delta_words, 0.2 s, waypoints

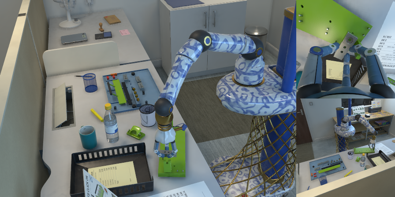R 16 1011 1125, 1 100 3, -14 3 -99, 24, tips 0 -26 147, 12 11 145, -13 11 144. Base. Camera 1106, -3 54 84, 100 6 0

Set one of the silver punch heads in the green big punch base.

R right 1 down 25 near 14 ccw 2 close 15t500511496i496493497m504494497 B500500500
